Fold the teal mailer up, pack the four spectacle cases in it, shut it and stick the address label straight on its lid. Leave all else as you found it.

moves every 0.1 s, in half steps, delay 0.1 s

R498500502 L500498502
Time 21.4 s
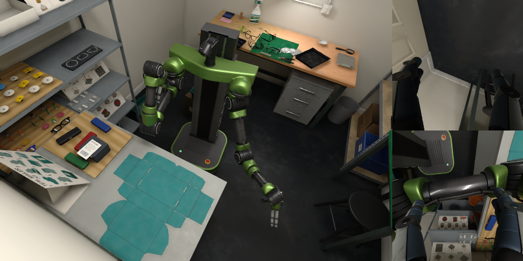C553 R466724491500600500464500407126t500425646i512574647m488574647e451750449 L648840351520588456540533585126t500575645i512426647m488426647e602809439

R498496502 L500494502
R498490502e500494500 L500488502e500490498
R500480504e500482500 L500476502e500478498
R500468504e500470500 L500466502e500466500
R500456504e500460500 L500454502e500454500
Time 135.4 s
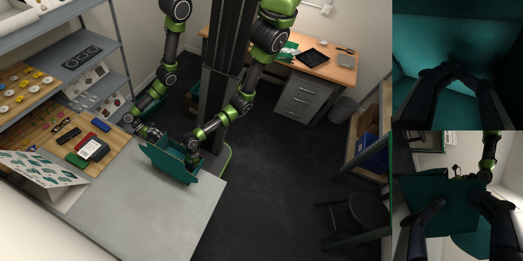C553 R465767437586489451496401515045t500467646i512530646m488530646e473703506 L504788403467594500581528448000t500496641i512500642m488500645e576704458

R496500466517506539500
R499500464519508545500t500498500
R504504470521508546500t500499500
R508510478523508546500t500501500
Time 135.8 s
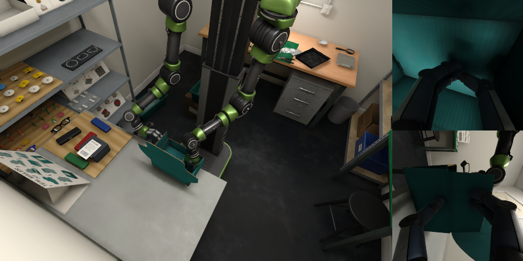C553 R464768433585512448517402505049t500466646i512532646m488532646e480704511 L504788403467594500581528448000t500496641i512499642m488500645e576704458

R511512485525508546500t500505499i500497500m500497500
R513510489525508546500t500508498i500494499m500495499
R515508491525508544500t500511498i500490499m500491499
R517508491525508544500m500493499
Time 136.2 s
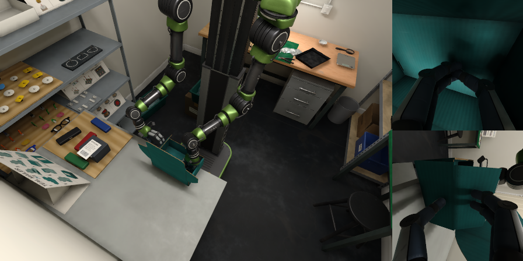C553 R465770431575541449542410489039t500473644i512532646m488527646e487704517 L504788403467594500581528448000t500496641i512500642m488500645e576704458

R517508491525508546500i500490499
R517508491525508546500t500495502i500497500m500503501
R515508493525508546500
R513510493527508546500t500496501i500497500m500502501
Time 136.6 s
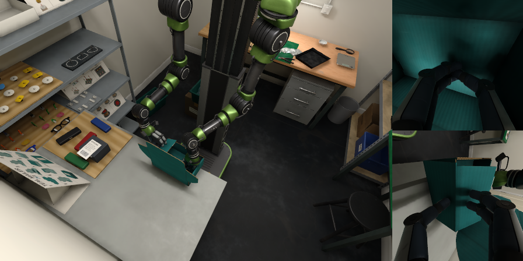C553 R467771430561564453561425476037t500473645i512529646m488526646e490704522 L504788403467594500581528448000t500496641i512500642m488500645e576704458

R512510495527508546500i500496501
R512512495527508546500t500503500i500501500m500497500
R510512495527506546500t500505499i500497499
R510514495527506544500m500497499
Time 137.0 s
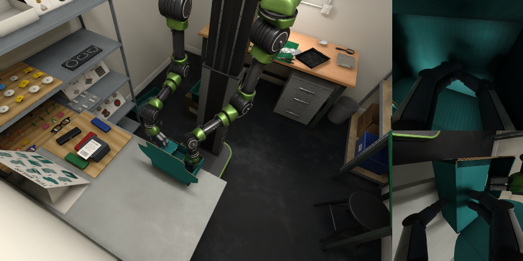C553 R468773429541583462576446464035t500474645i512529646m488525646e488704524 L504788403467594500581528448000t500496641i512499642m488500645e576704458

R506514496527506544500i500497500
R506516498525508544500
R504522500525508542500m500499500
R504530500521506540500
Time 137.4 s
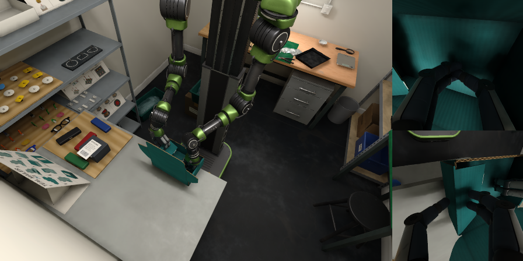C553 R469774429522593471583467456032t500477644i512528646m488524645e486704520 L504788403467594500581528448000t500496641i512499642m488500645e576704458

R502546500516504531500t500499500m500500501
R502560498510504523500t500496501i500500501m500502501
R504568498512504525500t500494502i500501501m500504501
R506562498514506529500t500494501
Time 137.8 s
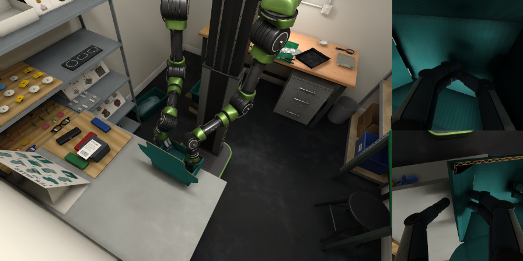C553 R469782429504598479586486451037t500474645i512529647m488528647e485704516 L504788403467594500581528448000t500496641i512499642m488500645e576704458

R504544498510504525500
hold
hold
R500504500502500502500t500504500i500499500
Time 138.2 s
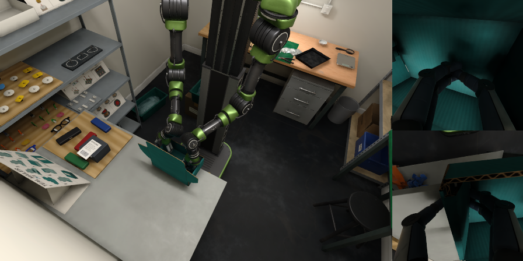C553 R469787429493598483586497449042t500470645i512530647m488529647e485704511 L504788403467594500581528448000t500496641i512499642m488500645e576704458

Rt500505500
Rt500505500
Rt500505500
Rt500505500i500499500
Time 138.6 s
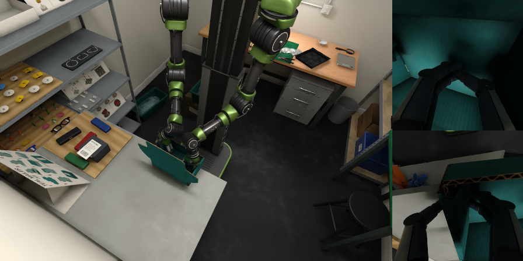C553 R469787429493598483586497449037t500475645i512530647m488529647e485704511 L504788403467594500581528448000t500496641i512499642m488500645e576704458

Rt500505500
Rt500505500
Rt500505500i500499500
Rt500505500i500500501
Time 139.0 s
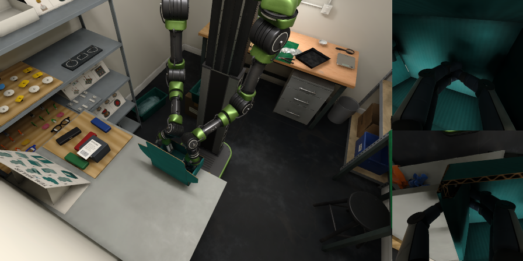C553 R469787429493598483586498449031t500481645i512530646m488529647e485704511 L504788403467594500581528448000t500496641i512499642m488500645e576704458

Rt500505500i500500501
Rt500502500
Rt500508496i500492498m500492498
Rt500517491i500484496m500484496
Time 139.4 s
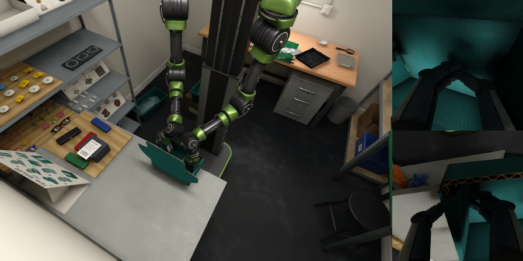C553 R469787429493598484586498449026t500485645i512529646m488527646e485704511 L504788403467594500581528448000t500496641i512499642m488500645e576704458

Rt500524486i500477493m500478493
Rt500523488i500481495m500481494
Rt500523488i500482495
Ri500487497m500486496
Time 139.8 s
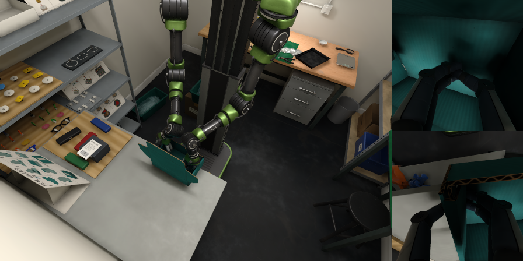C553 R468788430493598484586498449013t500489643i512520644m488519644e485704511 L504788403467594500581528448000t500496641i512500642m488500645e576704458

Rm500489497
hold
Ri500494498m500492497
Rt500522489i500491498m500489497
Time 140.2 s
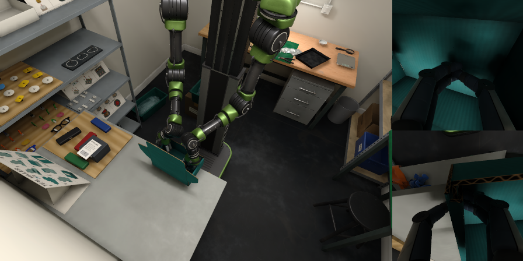C553 R468788430493598484586498449008t500491643i512517644m488516644e485704511 L504788403467594500581528448000t500496641i512500642m488500645e576704458

L508524503
R506502494m500489496
R506506494t500520490i500491498m500489496
R506508494
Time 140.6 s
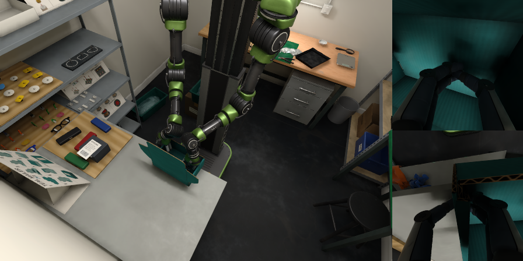C553 R468788430493598484586498449004t500494643i512515643m488514644e485704511 L504788403467595500581528448000t500496641i512502641m488500645e576704458

R506512494t500520489
hold
hold
Ri500489497m500488495
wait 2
R504506496
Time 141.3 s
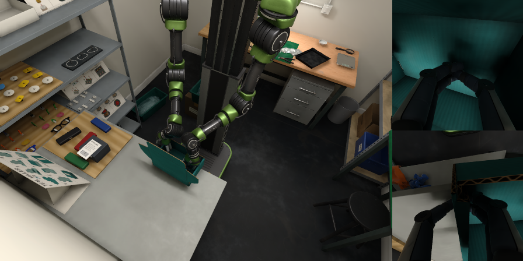C553 R468788430493598484586498449004t500494643i512514643m488514644e485704511 L504788403467595500581528448000t500496641i512502640m488500645e575704458

R502500496t500516492i500492498m500491497
Rt500505498i500497499m500497499
Rt500499500i500501500m500501500
Rt500498500i500502500m500502500
Rt500497500i500503500m500503500
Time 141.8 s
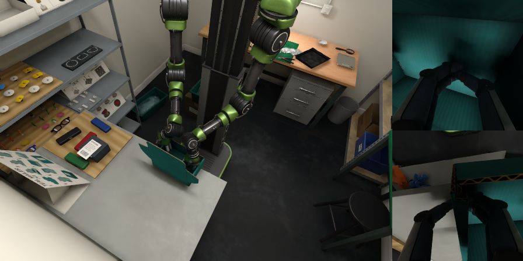C553 R469788430493598484586498449007t500491643i512515643m488516645e485704511 L504788403467594500581528448000t500496641i512502641m488500645e576704458

Rt500497500i500504500m500504500
Rt500483501i500514502m500510501
Rt500480501i500518503m500508501
Rt500486501i500519503m500506501
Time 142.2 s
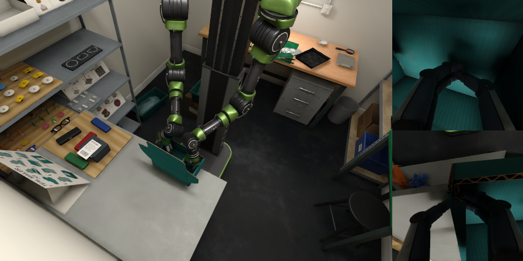C553 R469788430493598484586498450029t500477644i512524644m488523645e485704511 L504788403467594500581528448000t500496641i512502641m488500645e576704458

Rt500495501i500517503m500503501
R500498500500500498500i500514503
R498476500495498488500i500512503
R498448500492496475500t500503500i500502501m500498500
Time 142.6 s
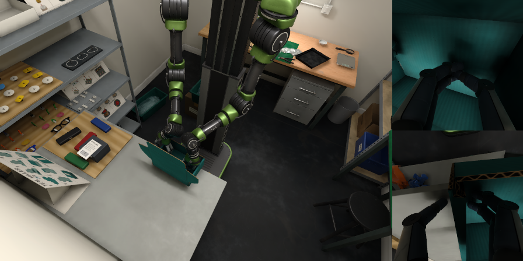C553 R469787430495598483586496450043t500472645i512539647m488526646e485704512 L504788403467594500581528448000t500496641i512502641m488500645e576704458

R496412500488494471500i500489499
R496388500488494469500t500505500i500489499m500496500
R500394498486494469500i500487499m500496500
R506414496484494467500t500505500i500488500m500496500
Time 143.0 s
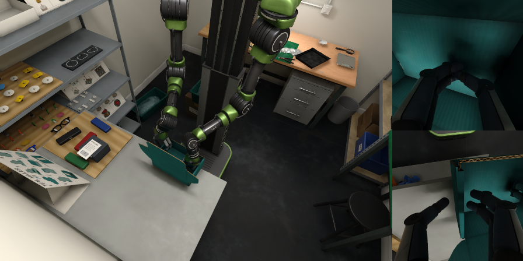C553 R468772430511597477586479453032t500477645i512529647m488523646e486704519 L504788403467595500581528448000t500496641i512502641m488500645e576704458

R513444493483494463500t500504500i500489500m500496500
R515468491479494460500t500505500m500496500
R517482489477494458500t500505500i500495500m500496500
R519488489477494458500t500505500i500495500m500496500
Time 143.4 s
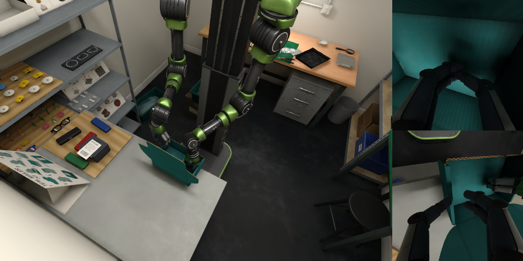C553 R471764428534588466579454460018t500483645i512518647m488518646e487704523 L504788403467594500581528448000t500496641i512502641m488500645e576704458

R521490489475492458500t500505500i500495500m500496500
R519490489477494460500i500495500m500496500
R515492491482496471500i500496500m500496500
Rt500503499i500497499m500498500
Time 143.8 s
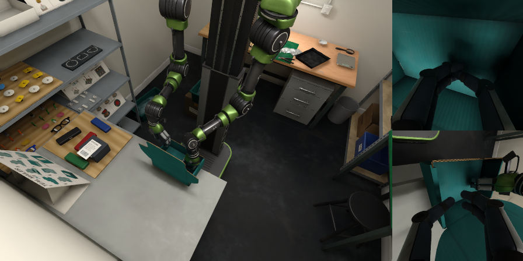C553 R474762427551575458570435469009t500487645i512513647m488513646e489704525 L504788403467595500581528448000t500496641i512502641m488500645e576704458

Rt500501500i500499500m500498500
Rt500504499i500497499m500498500
R500502498t500502500i500497500
Rt500504500i500496500m500496500
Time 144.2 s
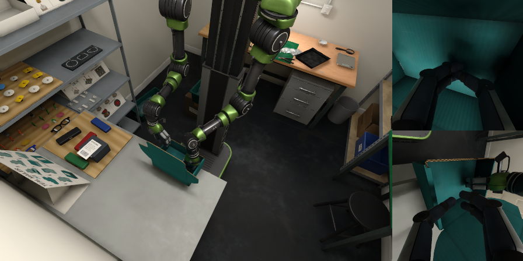C553 R475762427553573457568433470004t500490645i512510646m488511646e489704525 L504788403467595500581528448000t500496641i512502641m488500645e576704458

Rt500503501i500496501
Rt500503500i500496500m500496500
Rt500503500i500496500m500496500
Rm500496500
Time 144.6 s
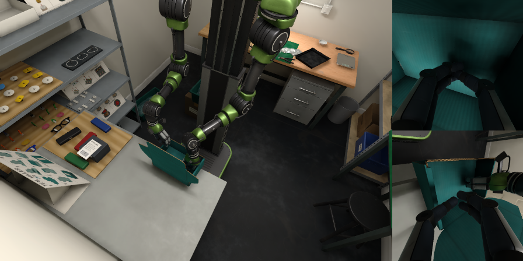C553 R475762427553573457568433470000t500494645i512506647m488507646e489704525 L504788403467595500581528448000t500496641i512502641m488500645e576704458

Rt500508496i500493497m500495497
Rt500517491i500486493m500488494
Rt500524485i500480489m500482490
Rt500521487
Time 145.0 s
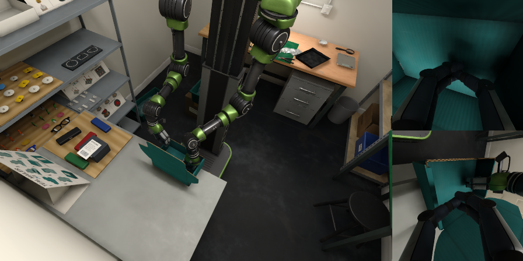C553 R475762427553573457569434470000t500500642i512502645m488503644e489704525 L504788403467595500581528448000t500496641i512502641m488500645e576704458

hold
Ri500483491m500485492
R502504498
R506524498
R508544499i500484491
R508552499
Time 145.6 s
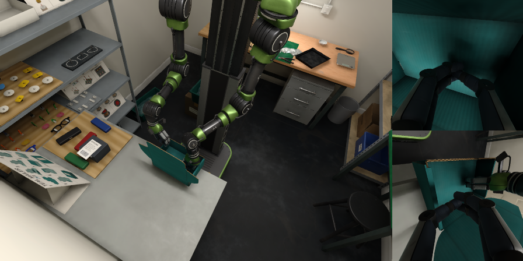C553 R475764427553573457568434470000t500500642i512501645m488503644e489704525 L504788403467595500581528448000t500496641i512502641m488500645e576704458

R506548498
R504540498
R502534498
R502528498500502500500t500515490
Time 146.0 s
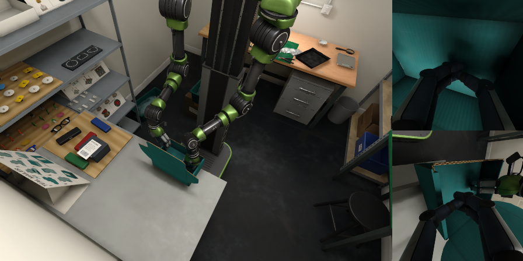C553 R476770427552573457569434470000t500503640i512501645m488502644e489704524 L504788403467594500581528448000t500496641i512502641m488500645e575704458

Rt500513491
Rt500512492
R504522498
hold
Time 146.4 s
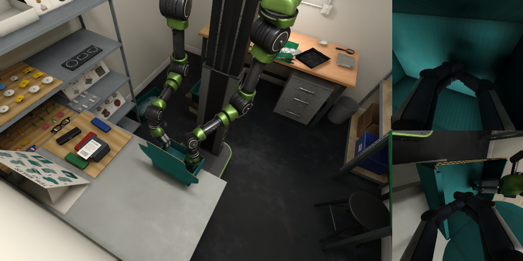C553 R475771427550574456570435470000t500506639i512501645m488503644e489704524 L504788403467594499581528448000t500496641i512502641m488500645e575704458

hold
R504478498 L506518504
R500436502 L504514504
R473416520t500505497i500490495m500491496 L502508506
R441416542t500495502i500501500m500501500 L495504508
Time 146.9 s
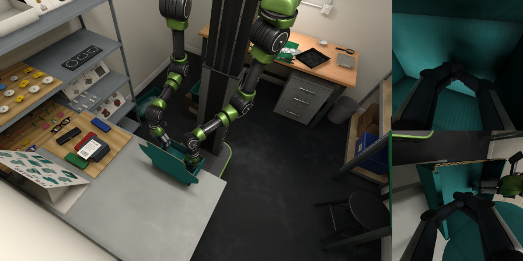C553 R475767427551574457569434469000t500504640i512500644m488502644e489704526 L504788403468595500581528448000t500496641i512502641m488500645e576704458

R415436564t500481505i500514502m500513502 L474504506498498500500
R403452571500504500500t500487505i500509502m500508502 L447504506t500487492i500510497m500514492
R403466567502512500500t500479505i500516502m500514502 L424504503498496500500t500489494i500506499m500512494
R410478558504522502500t500490503i500507501m500505501 L412504502t500491495i500503500m500510495
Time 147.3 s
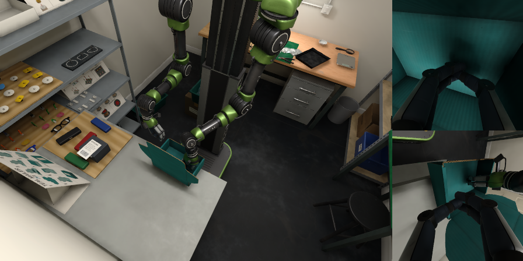C553 R463756436551573456568434469000t500492644i512508646m488509646e493703527 L500788403468595499582527449000t500497641i512506641m488500645e571703456

R419490546506532504500t500489501i500510501m500510501 L408506500500496502500t500493497i500502501m500508496
R425496537508538507500t500496500i500504500m500504500 L408506502t500495497i500500501m500507496
R434500529508544507500t500493500i500507500m500507500 L410506502500496502500t500495498m500506497
R436502524508546507500t500497500i500503500m500503500 L410506502500496502500i500499502
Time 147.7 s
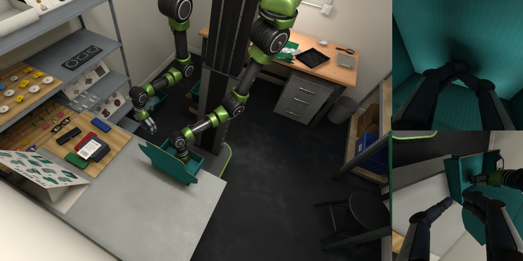C553 R450754443542576450563436456020t500481646i512518647m488518646e496703526 L486788403468595498582527450000t500498642i512506641m488500645e559700451

R438504520508548507500t500495500i500506500m500506500 L410506502t500491495i500502500m500509495
R438506520508550507500 L410506502500496502500t500492496m500509496
R438506520508550507500t500496500i500505500m500505500 L408506502t500493496i500501501m500508496
R440506520508550507500t500496500 L414504502500496502500t500491495i500502500m500510495
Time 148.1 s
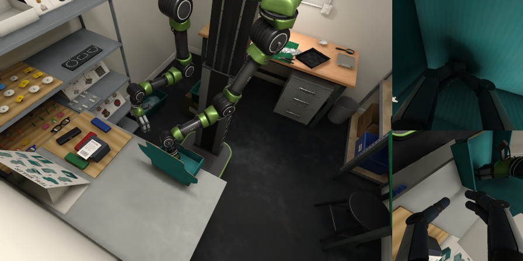C553 R438755447524579444549440437031t500475646i512524647m488524646e496703526 L471788403468595498584527452000t500498642i512506640m488500645e545695446

R441506518508550507500t500496500i500504500m500503500 L436496501m500509495
R441506518508550507500t500496500i500504500m500504500 L462484503i500503500m500510495
R441506518508550507500 L478452504
R442506520508550507500t500497500i500504500m500504500 L486414505t500494497i500503499m500507496
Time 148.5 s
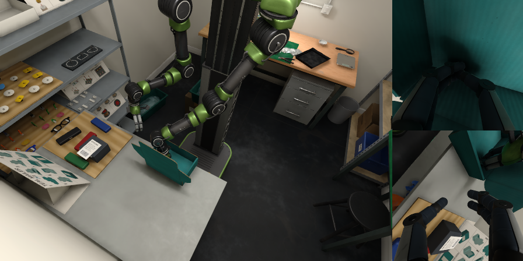C553 R428756449506582443532444423040t500471646i512528647m488528647e496703524 L462786403468595497584527453000t500498642i512504643m488500645e537690444

R444504520508550507500t500497500 L502382500500502500500t500496498i500501500m500506497
R444504520508550507500t500496500i500504500m500504500 L528368496500504500500m500505497
R443504518508550507500 L563380486500504502500t500500499i500497501m500502499
R441506518510550507500t500496500i500503500m500504500 L594402479500504506500t500506502i500493502m500497500
